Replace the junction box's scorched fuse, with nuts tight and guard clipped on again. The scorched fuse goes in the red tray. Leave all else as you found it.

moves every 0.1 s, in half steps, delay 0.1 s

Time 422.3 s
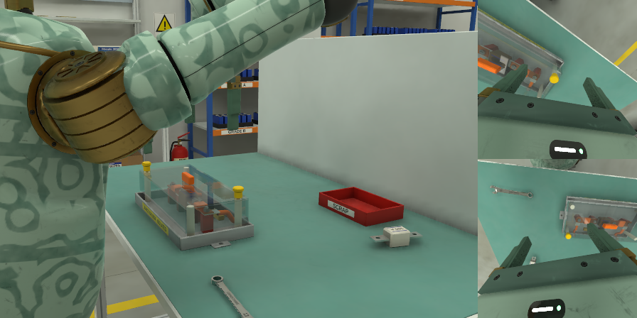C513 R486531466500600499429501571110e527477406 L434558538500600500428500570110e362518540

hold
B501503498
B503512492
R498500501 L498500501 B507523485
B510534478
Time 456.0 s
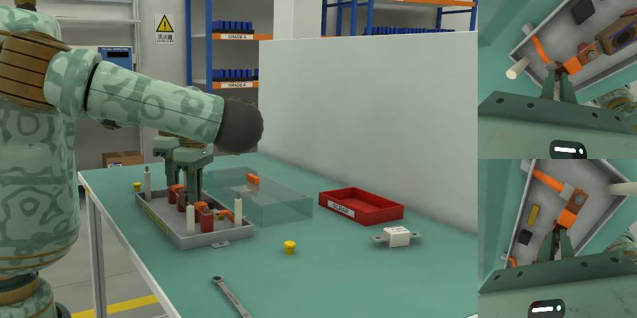C513 R475582507501600501473501404013e498528439 L457582542500600500474500403012e407542591

R498498499500384500500 L499500498500384500500
R498498499500384500500 L499500498500384500500e504478507
R498498499500384500500 L499500498500384500500
R500498500499384502500e487530501 L499500496500384500500
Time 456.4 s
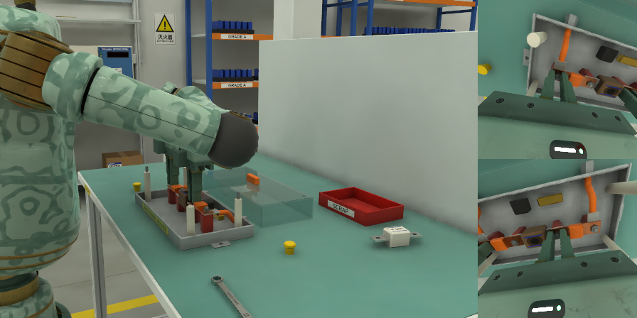C513 R475582507500600501558501419013e496534438 L456582542500600500559500419012e408536594

R498498499499384502500 L499500496500384500500
R498498499500384500500 L499500496498384499500
R498498499502384501500e485530502 L499500496498384499500e503484505
R498498499502392501500 L499500496500392500500
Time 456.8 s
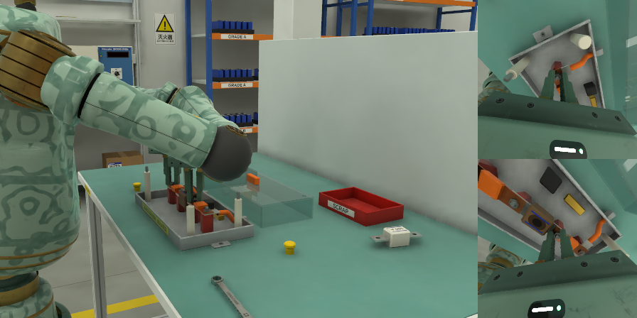C513 R475582507499600500600501506013e493541439 L456581542500600500600500507012e409529596

R498498499500432500500 L499500496500434500500
L501500496501478498500
hold
L501500496498500499500
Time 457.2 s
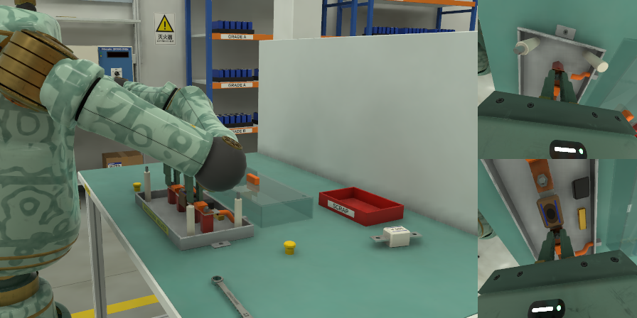C513 R474582507500600499589501545013e492543439 L456581541500600501588500547012e410527596

hold
R498498499500500500515 L501500496498502499515
R498498499500500500505 L501500496500502500505
R501498498500508500500 L501496498500510500500
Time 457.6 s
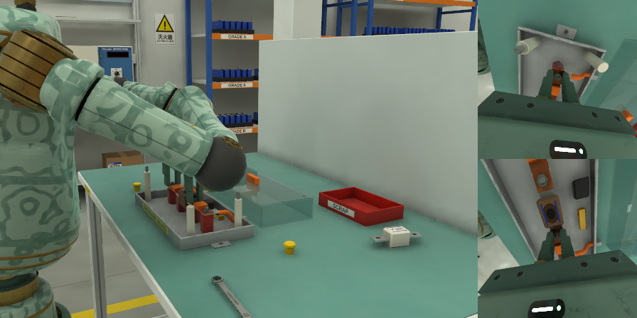C513 R474582507500600500589501545026e492543439 L456582541500600500588500547027e410527596

R500488500500550500500 L500486500500550500500
R500476500500594500509e518462501 L500478500500594500509
R501480498500612500500 L499482498498614499500
R501488498500616500500 L499490498498616499500e493526494
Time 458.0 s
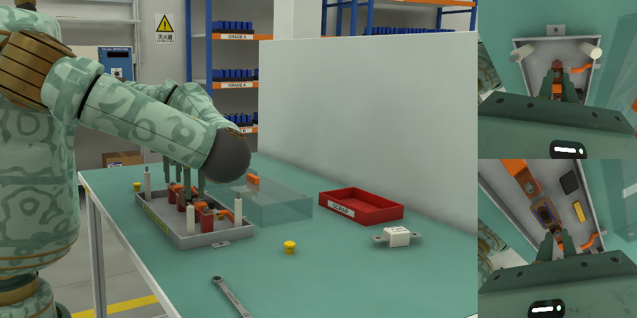C513 R475579507499600500600501509026e494539439 L456579541500600500599500511019e410527596

R498494499500618500500 L500496500500616500500e494530492
R498498499500616500500 L500498500500616500500
R500498500500616500500 L498498499501616498500
R501498498500616500500e511474499 L498498499501616498500e494532490
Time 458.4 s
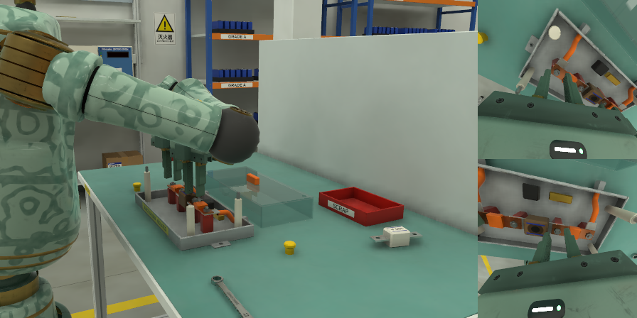C513 R475578507500600500569500428027e497530439 L456578542499600499570500429026e409533594

R498498499500616500500 L500500500500616500500
R498500499500616500500 L500500500500616500500
R500498500500616500500 L498498499501616498500e494530484
R498500499500616500500 L498502499500616500500
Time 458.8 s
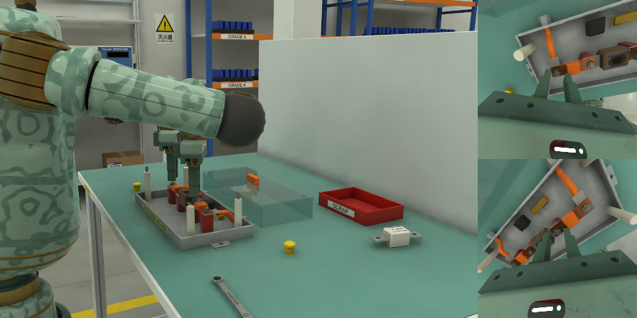C513 R475578507500600500476500403027e500522439 L457578542500600500477500403026e407541591

R498510499500616500500e501488502 L500512500502616501500
R500520500500608500500e502496501 L501520498500608500500e491530485
R501520498500566500500 L501518498500566500500
R498512499500522500474 L500512500501522498474
